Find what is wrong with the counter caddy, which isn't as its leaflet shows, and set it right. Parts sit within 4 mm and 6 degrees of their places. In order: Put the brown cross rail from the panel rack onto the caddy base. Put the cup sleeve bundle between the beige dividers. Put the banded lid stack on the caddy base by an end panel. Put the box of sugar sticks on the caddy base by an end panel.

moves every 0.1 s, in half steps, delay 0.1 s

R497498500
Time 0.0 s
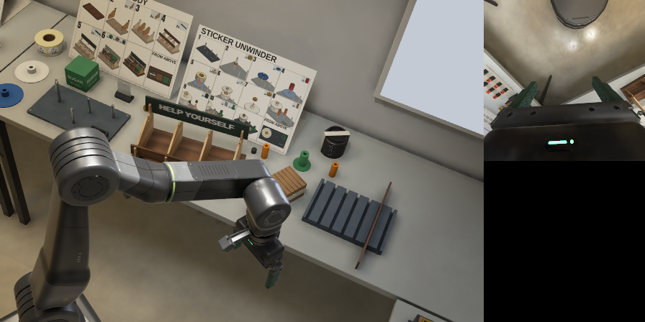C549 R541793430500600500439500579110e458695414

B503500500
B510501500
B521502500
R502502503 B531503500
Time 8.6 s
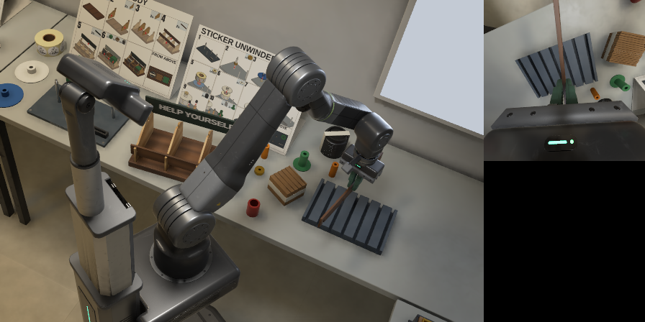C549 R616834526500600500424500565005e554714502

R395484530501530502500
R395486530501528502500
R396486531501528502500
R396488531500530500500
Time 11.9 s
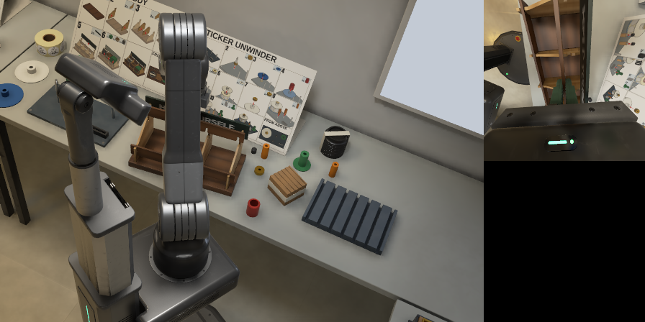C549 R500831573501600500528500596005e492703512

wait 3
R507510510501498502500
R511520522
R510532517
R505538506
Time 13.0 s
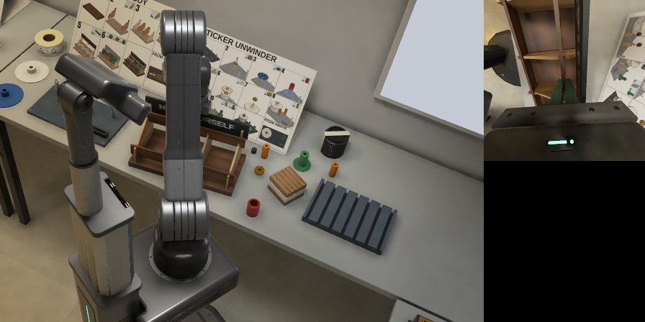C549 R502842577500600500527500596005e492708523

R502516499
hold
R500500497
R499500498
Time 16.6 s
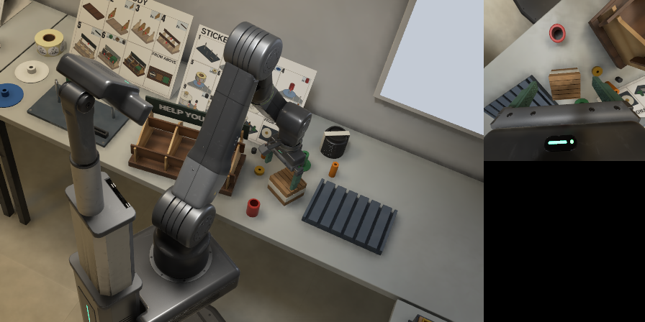C549 R569845540499600500440500580110e530707511

hold
hold
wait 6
R499518498500498500497
R500536500
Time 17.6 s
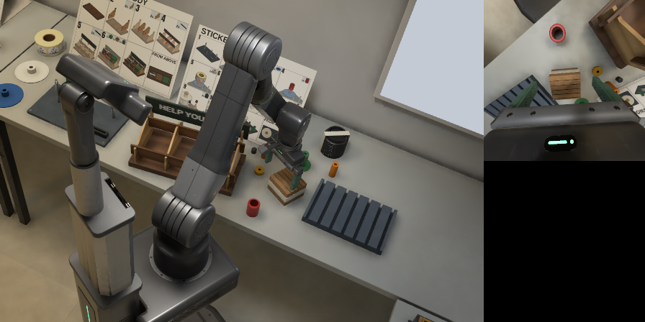C549 R569845540499600500440500580110e530707512

R501548502502500499500
R500550500502502499493
R499544498
R500532500
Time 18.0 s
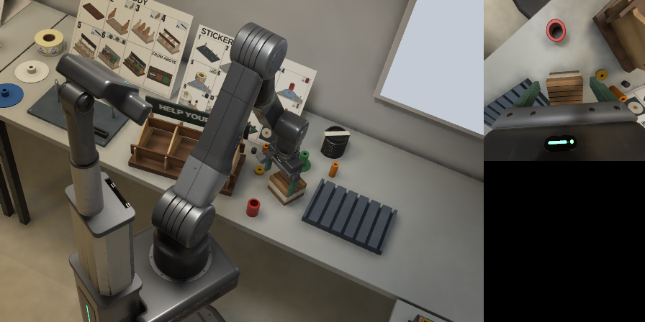C549 R569854540500600500440500580100e535712519

R500516500
hold
hold
R499498498500500500460
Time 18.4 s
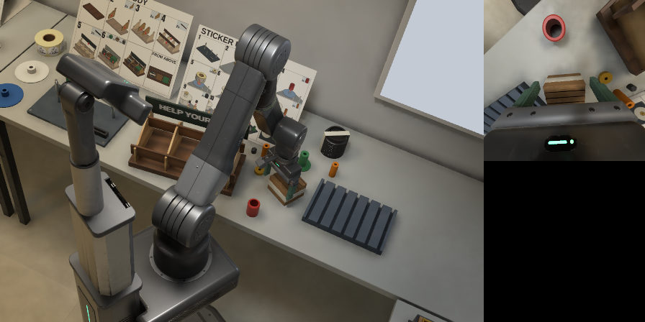C549 R569859541500600500440500580100e537715522

R500498497500500500460
R500498497500500500460
hold
hold
R499500498502500499490
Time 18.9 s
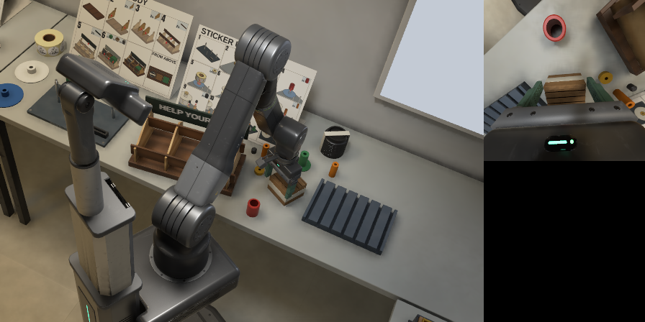C549 R569859540499600500440500580086e537715522

R499500498502500499490
R499498498500500500490
hold
hold
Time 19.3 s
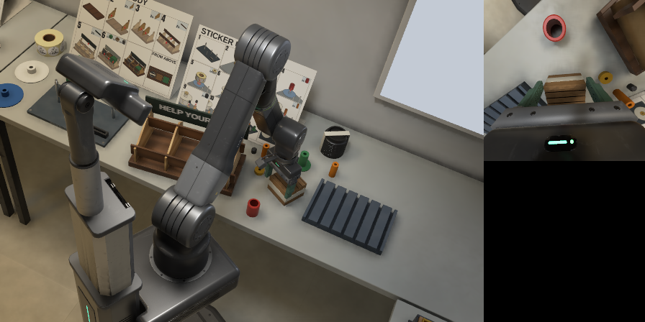C549 R569859540500600500440500580086e537715522

hold
hold
R499474498
R496446498
R485424494500498500500
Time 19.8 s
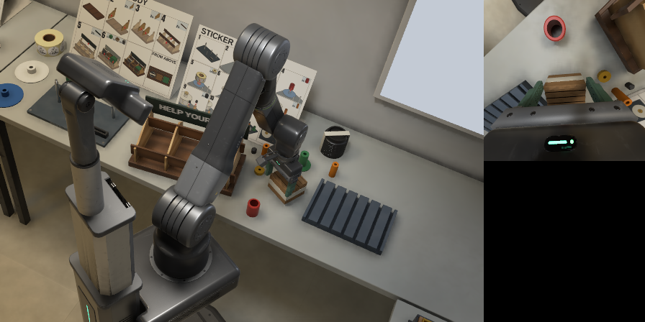C549 R569855541500600500440500580086e536714520

R472412493500496500500
R458410491500492500500
R444416489500486500500
R433428491500482500500
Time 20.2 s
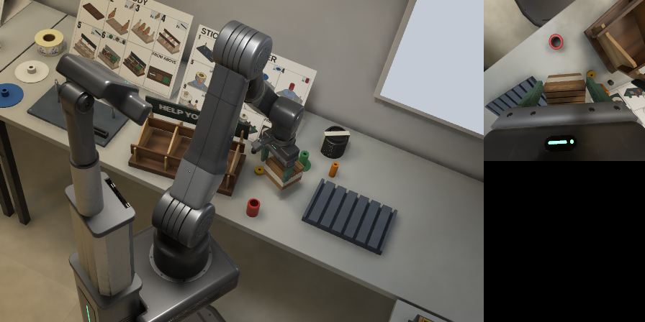C549 R562837539500600500436500577086e524703506

R422440493500478500500
R414450500500476500500
R408458502498476501500
R406468508498476501500
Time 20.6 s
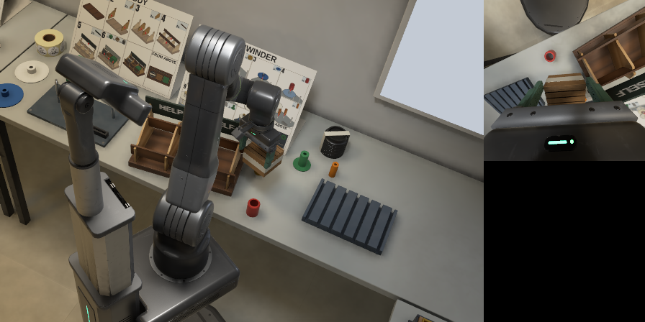C549 R544824539501600500424501565086e510695491

R405478517501474502500
R402488524501474502500
R405494530501476502500
R407500536501476502500
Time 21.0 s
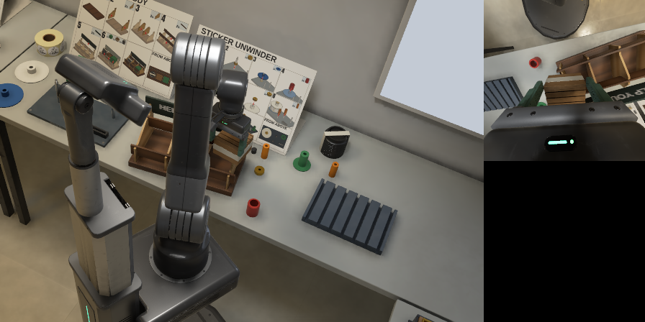C549 R523820542501600500413501550086e502693483

R408504537500476503500
R411510538500478503500
R415512537501480502500
R435514529501484502500
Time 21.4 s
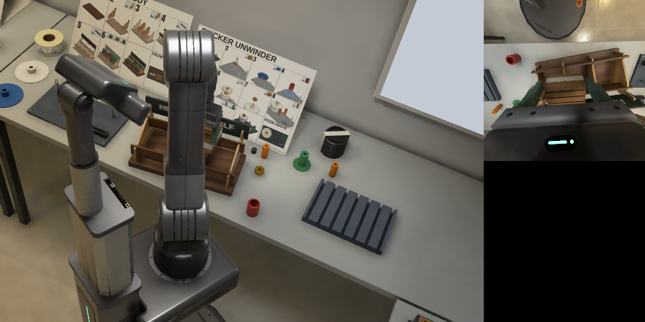C549 R503821551501600500406501534086e497694487

R457516520501488502500
R480510510
R494504502500498500500
hold
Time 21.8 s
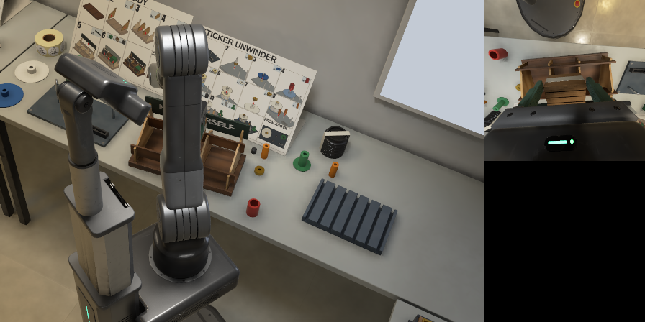C549 R495823554500600500404500527086e493695493

hold
R502498499
hold
hold
R504498499
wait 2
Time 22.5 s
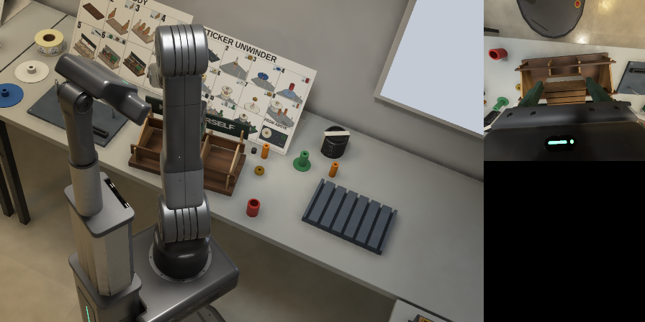C549 R495823554500600500404500527086e493695493

hold
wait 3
R500520500
R500542500
R501556502
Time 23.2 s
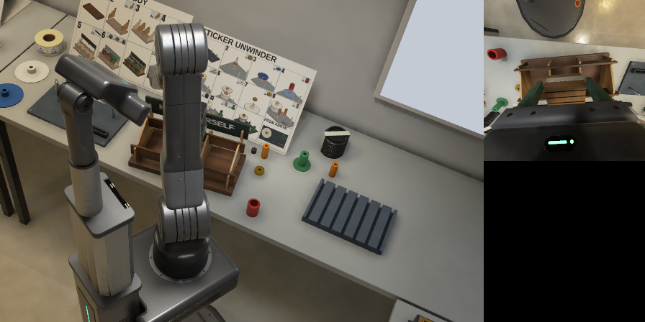C549 R495827555500600500404500527086e493696495

R502564503501502502500
R501570502
R502570499
R500558497
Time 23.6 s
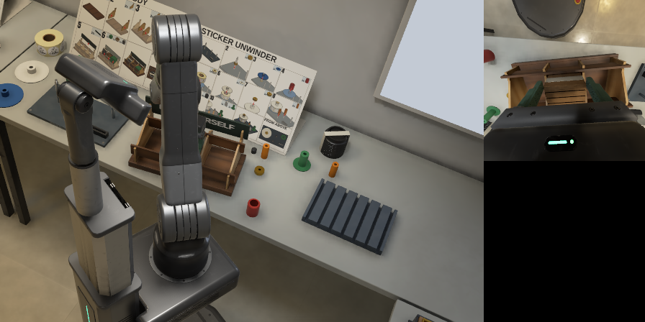C549 R495841555500600500404500528086e490701508

R502544499
R502532499
R500524497
R500512497
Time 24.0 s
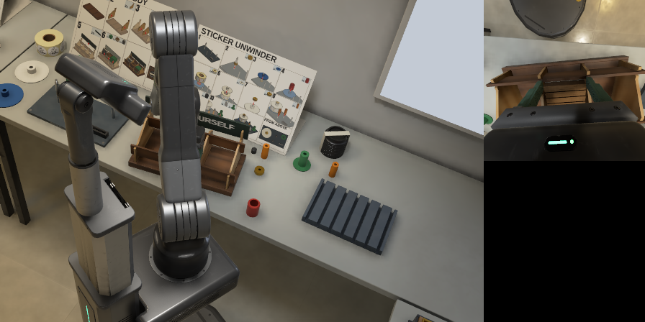C549 R495851555500600500404500528086e487707519

hold
hold
R502500499499500498510
R502500499499500498506
hold
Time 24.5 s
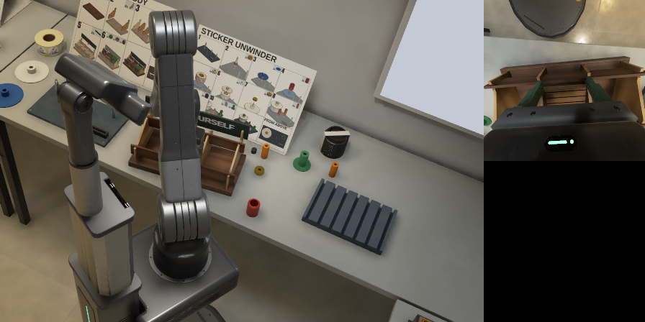C549 R495852555499600500404500528086e487708521

hold
hold
hold
R502476499
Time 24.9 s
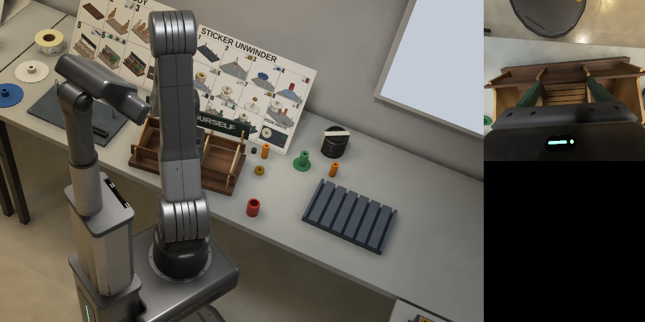C549 R495852555500600500404500528092e487708521

R506450501
R517440502
R535446506
R560450513
